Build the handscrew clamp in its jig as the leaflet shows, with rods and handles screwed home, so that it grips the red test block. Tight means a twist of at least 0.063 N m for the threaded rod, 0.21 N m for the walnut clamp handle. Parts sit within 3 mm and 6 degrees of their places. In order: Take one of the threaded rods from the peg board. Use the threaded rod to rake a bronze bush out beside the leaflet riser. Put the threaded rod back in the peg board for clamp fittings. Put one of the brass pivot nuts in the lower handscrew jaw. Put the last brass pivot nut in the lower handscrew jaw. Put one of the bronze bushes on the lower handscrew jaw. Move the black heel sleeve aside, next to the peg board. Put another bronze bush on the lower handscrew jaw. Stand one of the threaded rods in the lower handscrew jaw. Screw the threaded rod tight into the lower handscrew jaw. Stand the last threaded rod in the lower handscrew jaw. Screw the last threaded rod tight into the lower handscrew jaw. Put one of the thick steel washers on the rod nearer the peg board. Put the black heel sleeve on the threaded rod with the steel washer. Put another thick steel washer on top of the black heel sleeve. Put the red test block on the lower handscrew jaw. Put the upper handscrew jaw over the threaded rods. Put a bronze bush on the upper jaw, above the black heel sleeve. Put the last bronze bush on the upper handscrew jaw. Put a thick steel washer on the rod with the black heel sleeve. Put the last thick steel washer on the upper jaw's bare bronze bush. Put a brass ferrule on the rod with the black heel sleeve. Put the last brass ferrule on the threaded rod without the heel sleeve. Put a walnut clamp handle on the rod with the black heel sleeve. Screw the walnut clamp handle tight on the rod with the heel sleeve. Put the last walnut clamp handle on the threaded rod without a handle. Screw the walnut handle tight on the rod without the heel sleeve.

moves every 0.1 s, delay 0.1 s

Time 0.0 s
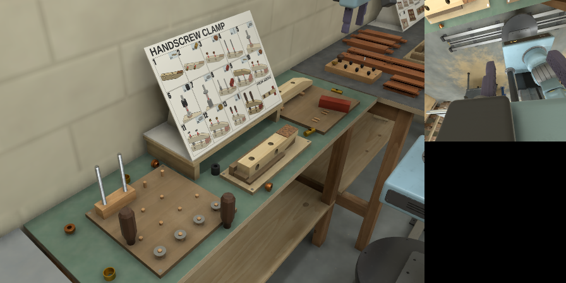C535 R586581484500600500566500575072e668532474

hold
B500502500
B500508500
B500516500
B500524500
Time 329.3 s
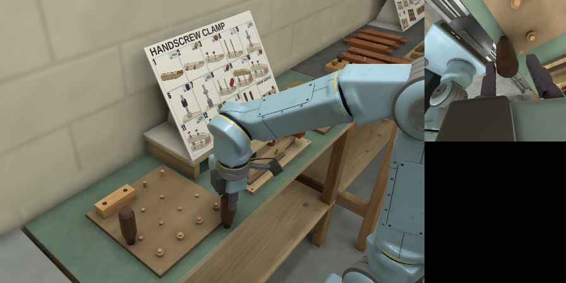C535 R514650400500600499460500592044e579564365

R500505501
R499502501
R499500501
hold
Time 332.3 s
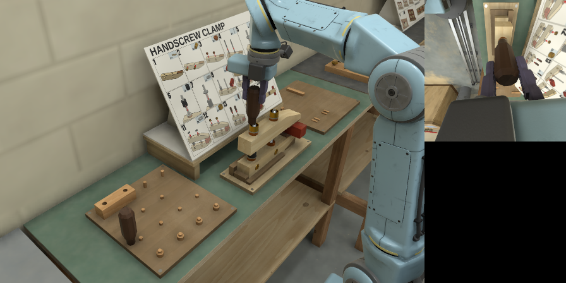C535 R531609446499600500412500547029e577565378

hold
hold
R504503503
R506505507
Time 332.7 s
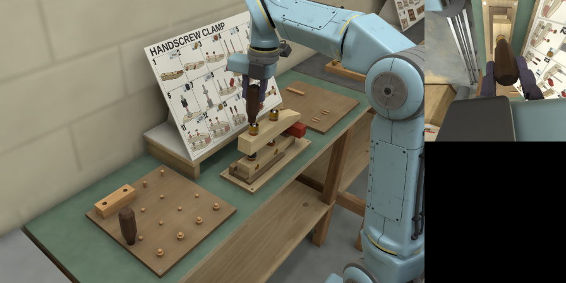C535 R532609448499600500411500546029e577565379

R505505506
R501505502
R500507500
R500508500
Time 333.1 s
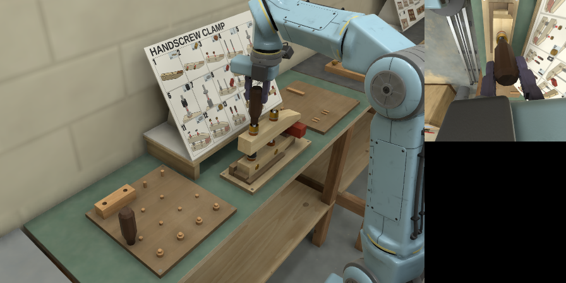C535 R533611450499600500411500546029e577565380

R500505500
R500502500
hold
hold
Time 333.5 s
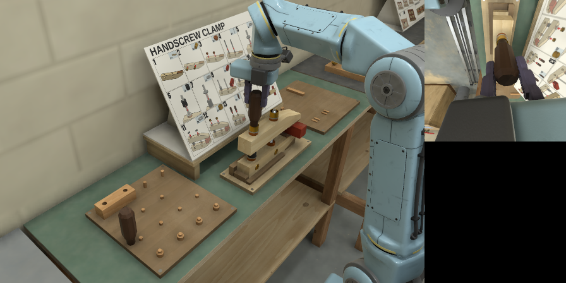C535 R533614450500600500411500546029e577565380

R500503500
R500506500
R500505500
hold
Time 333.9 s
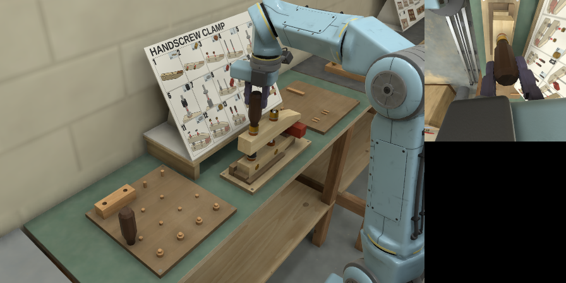C535 R533614449499600500411499546029e577565380

hold
R498504498499520500500
R497503496499540500500
R496502495500547500500
R495502496500548499500
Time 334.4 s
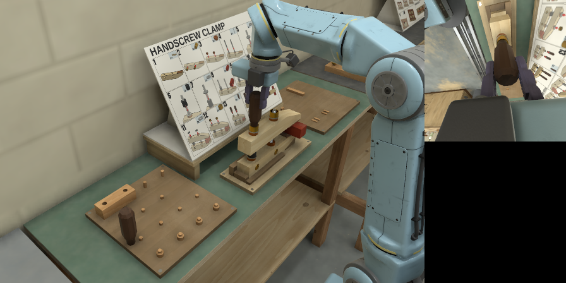C535 R533614448499600500435499576029e577565379

R494502497499548500500
R494502498499547500500
R494502499499547500500
R493502500499548500500
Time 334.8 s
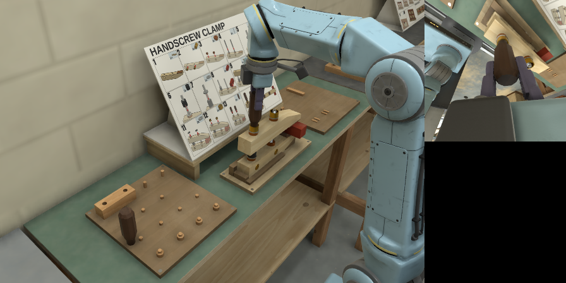C535 R530614447499600501492499600029e577565379

R494502501499547499500
R494502502499547500500
R494502503499548500500
R495502504499548500500
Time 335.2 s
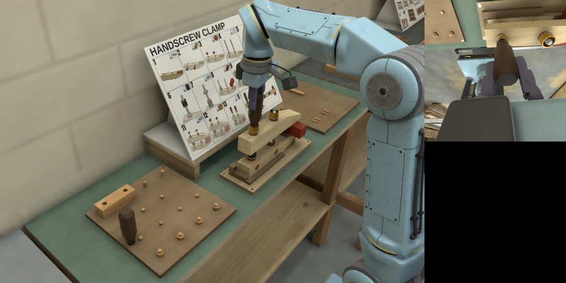C535 R528614448499600501560500580029e575565380

R496502504499549500500
R496502505499550500500
R497502506499550500500e498502508
R499502506499551500500
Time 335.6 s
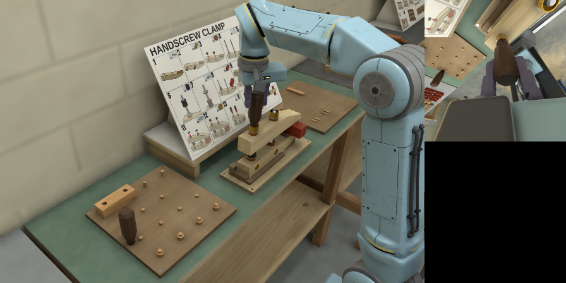C535 R526614450500600501598500519029e573566382

R500502506499552501500
R501502506500552501500
R502502506500553500500
R503502505499552500500
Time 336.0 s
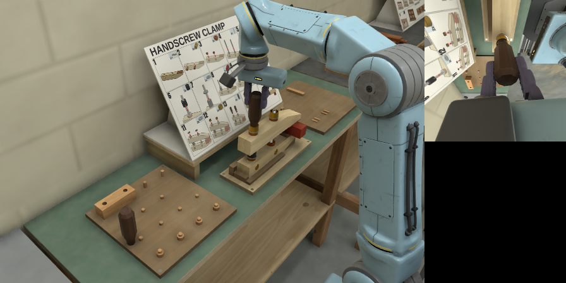C535 R527615453501600501583500445029e572567384

R504502504500552501500
R505502503500552501500
R506502502500552501500
R506502500500552500500
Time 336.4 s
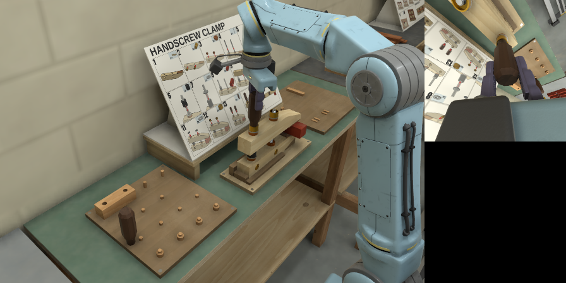C535 R529615455501600500519500402029e571567385

R506502499500552500500
R506502498500551500500
R505502497500550500500
R505502496500550500500
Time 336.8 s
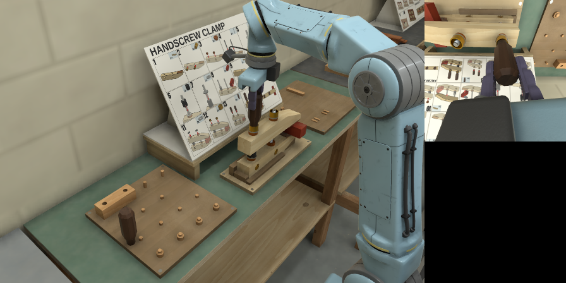C535 R532615454501600500437500422029e572566382

R503502496499541500500
R502502498499522500500
R501502500499507500500
hold
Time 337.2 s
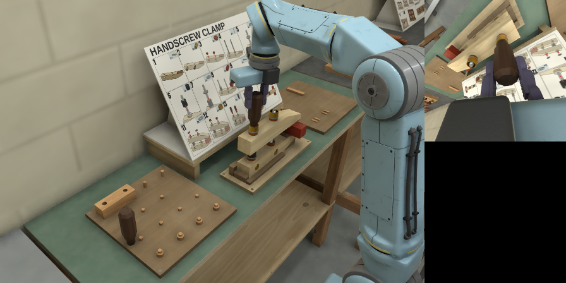C535 R533615453500600500409500459029e573566381

R500502501
R500502501499501500515
R500502501499500500505
hold
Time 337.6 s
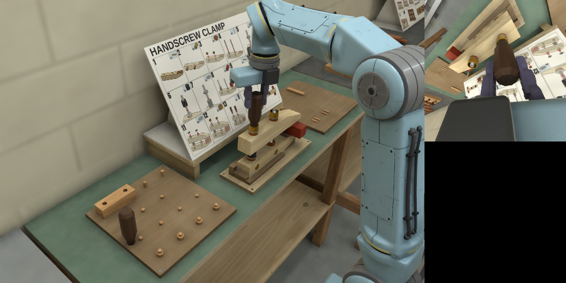C535 R533615453500600500408500460033e573566381

hold
R501500500500501500509
R503500501
R504500503500492500500
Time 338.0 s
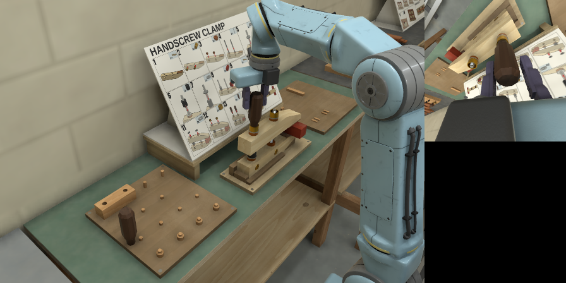C535 R534615453500600499408500460039e573566381

R500500505500473501500
R496500506500458501500
R493500506501452500500
R492500505501451500500
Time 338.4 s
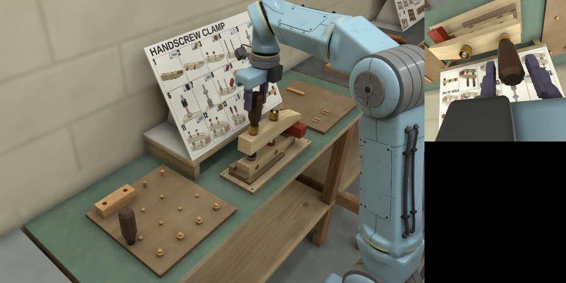C535 R533615455500600500436500423043e572566383

R491500503500450500500
R491500501500450500500
R491501499500450500500
R492500497500449500500
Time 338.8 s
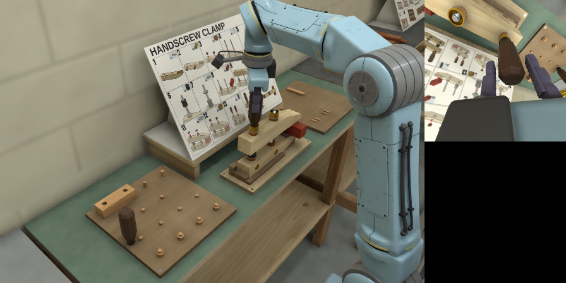C535 R529615456500600500507500400043e571567385

R491500496500448500500
R492500494500448500500
R494500493500447500500
R496500492500448500500
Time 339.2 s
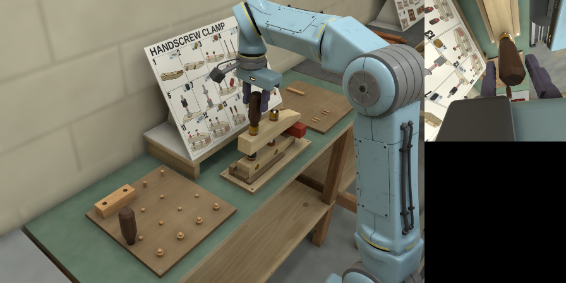C535 R526615454500600500576500435043e571567385

R497500491500448500500
R499500490500448500500
R501500491500450500500
R502500491500450500500
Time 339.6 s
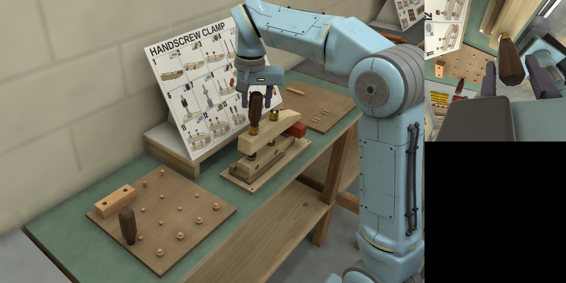C535 R525615450500600500600500509043e572566383

R504500492500452500500
R506500493500452500500
R506500494500453500500
R507500495500452500500
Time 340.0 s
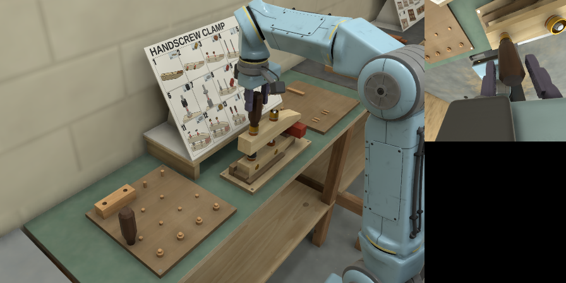C535 R527615447500600500567500574043e575566381

R508500497500453500500
R508500499500454500500
R508500500500454501500
R509500501500454501500
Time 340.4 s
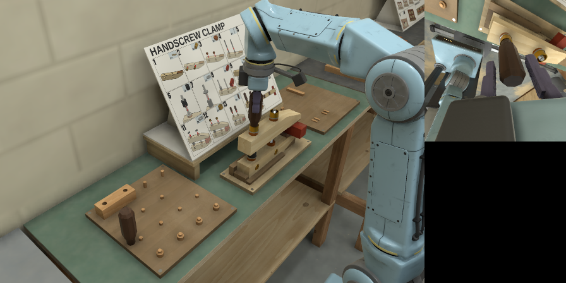C535 R530615446500600500503500600043e577565378

R508500503500454500500
R507500504500454500500
R506500505500454500500
R506500506500454500500
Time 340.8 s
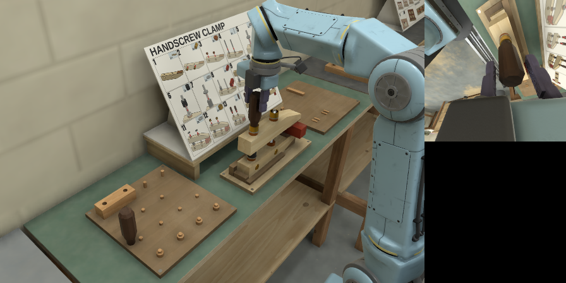C535 R534615447500600500431500572043e578565378

R504500508500455500495
R500500506500472500500
R496500504500489500461
R496500502
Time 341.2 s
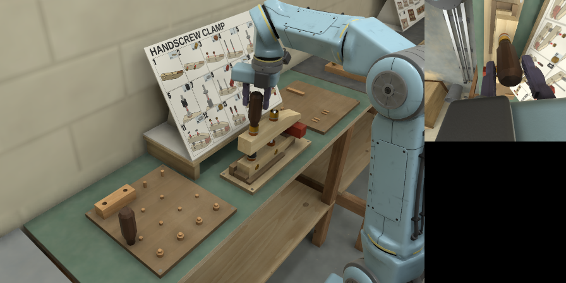C535 R534615450500600500407500536031e577565380

hold
hold
R499500500500503500500
R499500498500519500500
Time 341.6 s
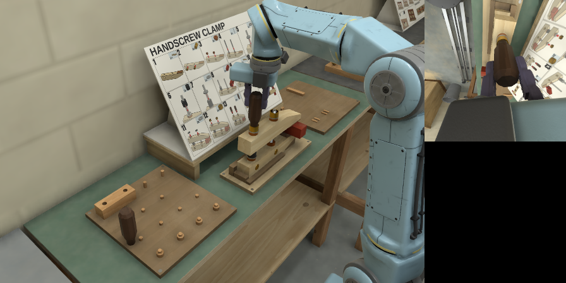C535 R534615450500600500407500537029e577565380

R498500496500537500500
R497500495500545500500
R496500495500547500500
R495500496500547500500
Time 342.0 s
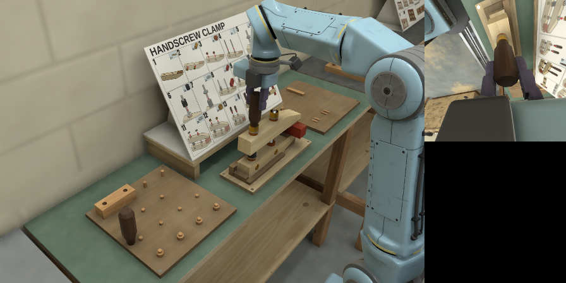C535 R533615448500600500440500580029e577565379

R495500497500546500500
R494500498500546500500
R494500499500547499500
R494500500499547499500
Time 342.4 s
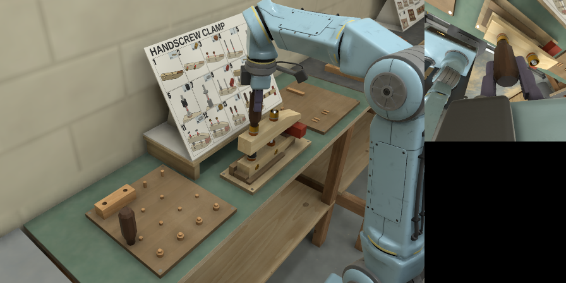C535 R530615447500600500516500599029e576565379

R494500501500547500500
R495500502500548500500
R495500503499548500500
R495500504499549500500
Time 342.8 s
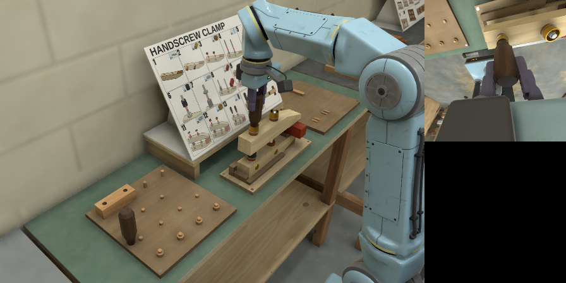C535 R528615448500600501571500570029e575565380

R496500505499549500500e498502508
R497500505499548500500
R499500505499550500500
R500500506499551500500
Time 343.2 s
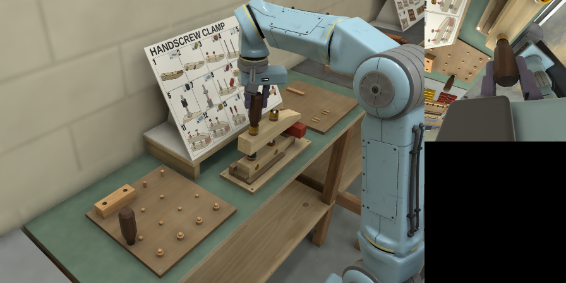C535 R526615451500600501600500493029e573566383

R501500506499550500500
R502500505499550500500
R503500505499550500500
R504500504499551500500
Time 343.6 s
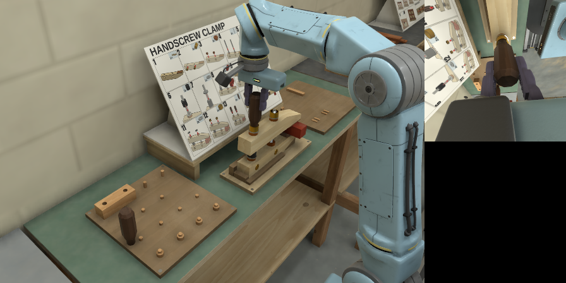C535 R527615453500600501574500433029e572567384

R504500503500550500500
R505500502500551500500
R506500501499551500500
R506500500500550500500
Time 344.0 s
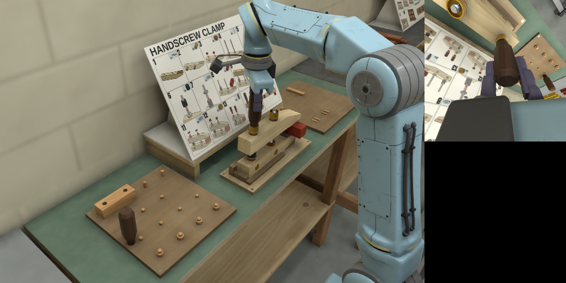C535 R529615455500600500506500400029e572567384

R506500499500550500500
R506500498499550501500
R505500496500550500500
R504500496500549500500
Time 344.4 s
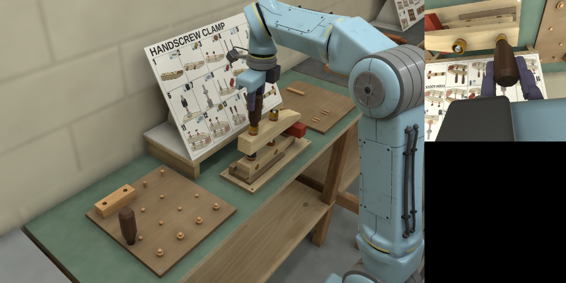C535 R532615454500600501428501430029e572566382

R503500496499539500500
R501500498500519500500
R500500499500505501500
R500500500
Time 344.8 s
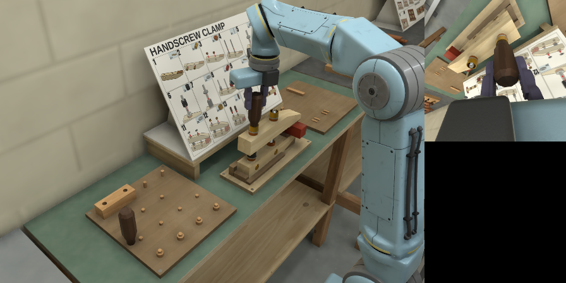C535 R533615453500600501409500460029e573566381

hold
R500500500499500500515
R500500500499500500505
hold
hold
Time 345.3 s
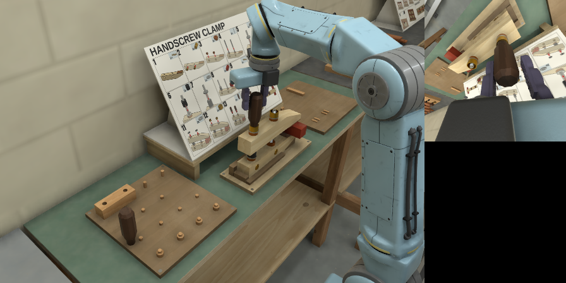C535 R533616453500600500408500460042e573566381

hold
hold
R501500501500500500509
R503500502
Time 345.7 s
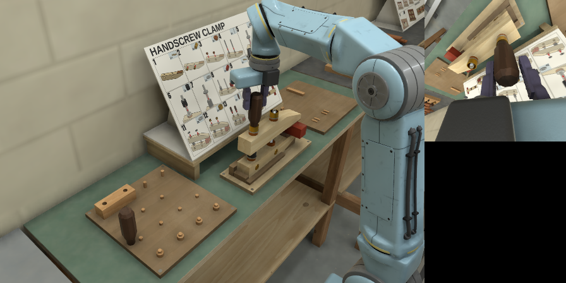C535 R533616453500600500408500460034e573566381

R503500503500491500500
R499500505500472501500
R495500506500457501500
R494500506501452500500
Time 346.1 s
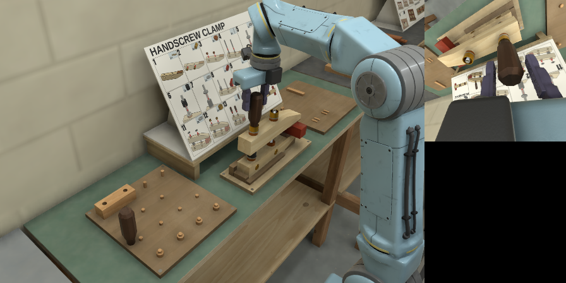C535 R534615455500600500424499436043e573566382

R492500504501450500500
R491500502500449500500
R491500501500449500500
R491500499500449500500
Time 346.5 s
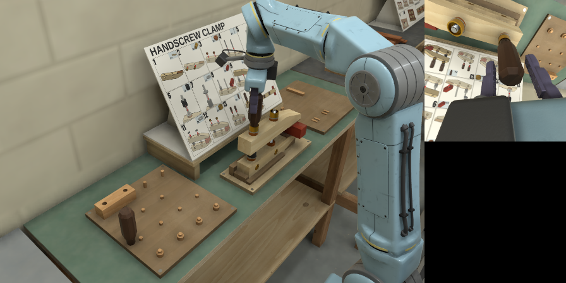C535 R530615456500600500499500400043e571567385

R491500498500448500500
R491500496500447500500
R493500494500448500500
R495500492500448500500
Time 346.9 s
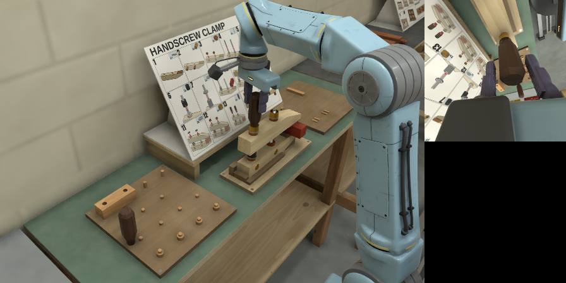C535 R526616455500600500564500423043e571567385

R496500492500448500500
R497500491500447500500
R499500491500448500500
R502500491500450500500
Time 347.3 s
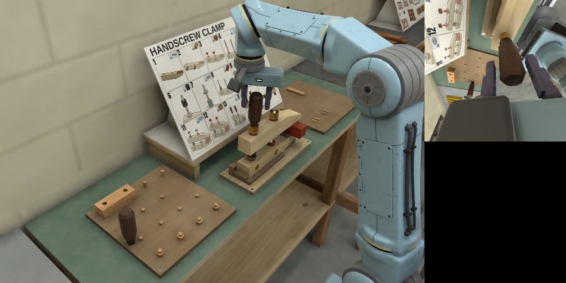C535 R525616451500600500600500492043e572567384

R503500491500452501500
R504500492500452501500
R505500494500452500500
R507500495500451500500
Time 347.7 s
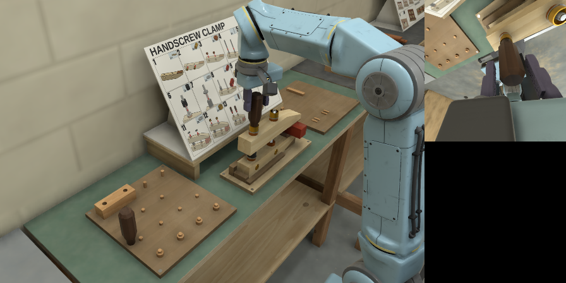C535 R526616448500600500578500562043e574566381

R507500496500453500500
R508500497501453500500
R508500498500454500500
R508499500500454500500
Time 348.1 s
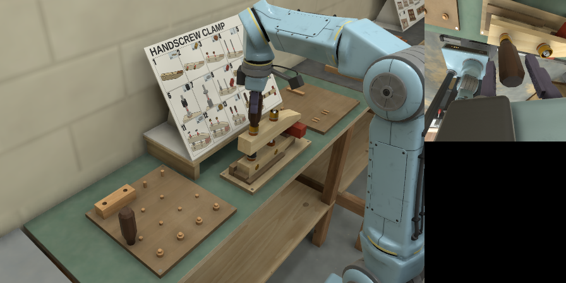C535 R529616446500600500518500598043e576565379

R508500502500454501500
R508500503500454501500
R507500504500454500500
R505500505500454500500
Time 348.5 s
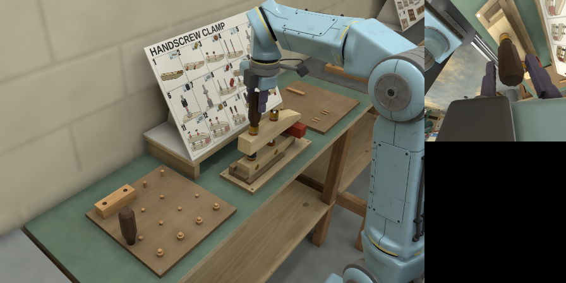C535 R533615447500600500451500587043e578565378

R505500506500453500500
R504500507500457500495
R499500506500474500500
R496500504500491500460
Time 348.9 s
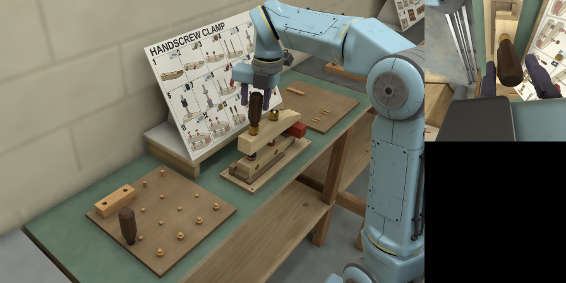C535 R535616449500600500408500539041e578565379

R497500501500499500462
R499500500
hold
R499500499500503500500
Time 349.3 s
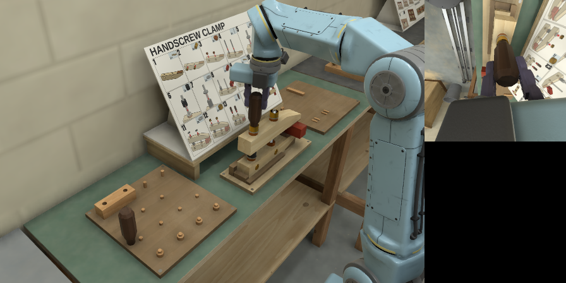C535 R534615450500600500407500537029e577565380

R499500497500520500500
R497500495500539500500
R496500495500546500500
R496500496500546500500
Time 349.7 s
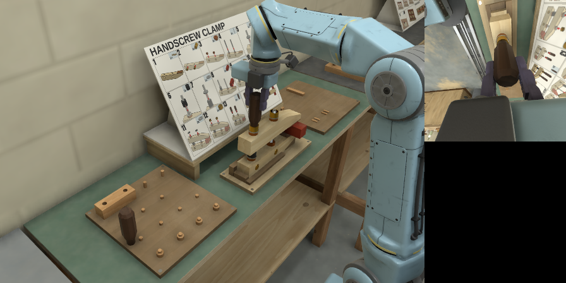C535 R533616449500600500435500576029e577565379

R495500496500546500500
R495500497500546500500
R494500498500546500500
R494500499500547500500
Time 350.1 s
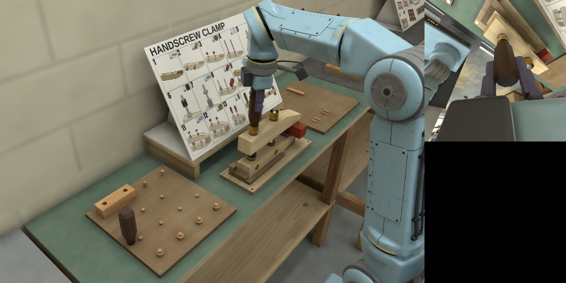C535 R531616447500600500490500599029e577565379

R494500500500548500500
R494500501500548500500
R494500502499548499500
R495500503499547499500
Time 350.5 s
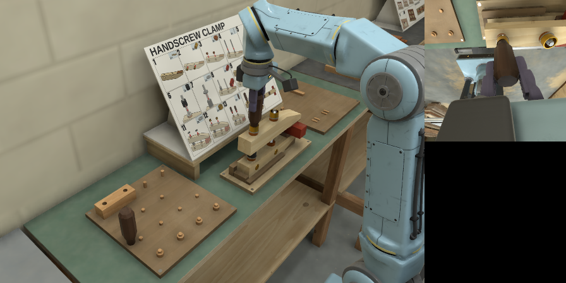C535 R528616448500600500559500580029e575565380

R496500504500548500500e499501507
R496500505500549500500
R497500505499549500500
R498500506499550500500
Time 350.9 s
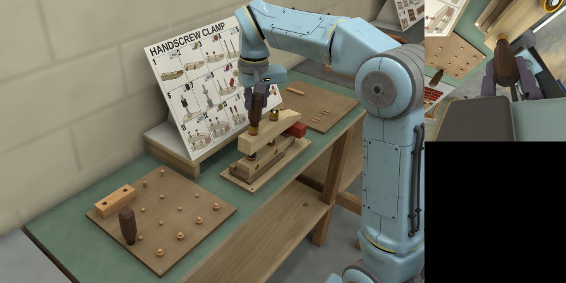C535 R527616450500600500598500520029e574566382

R500500506500550500500
R501500505500550500500
R502500505499551500500
R503500505499551500500
